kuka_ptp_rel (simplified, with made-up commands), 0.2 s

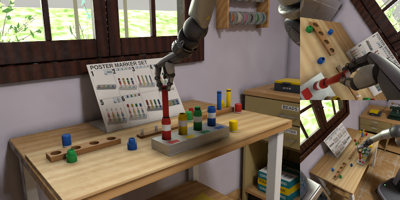R joints 144 -14 -42 131 123 -25 -96, 410 -358 214, 5 1 -100, 76 -65 3, 11, tips 12 26 105, 21 49 106, 6 50 105, -8 36 47. Torso joints 832. Base. Camera 443 533 365, 2 -98 -21, -100 -1 -4

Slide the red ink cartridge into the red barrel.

PTP_REL {A1 -1.20, A2 0.02, A3 0.04, A4 -0.11, A5 1.83, A6 -0.65, A7 -1.14}
GRIP(0.0)
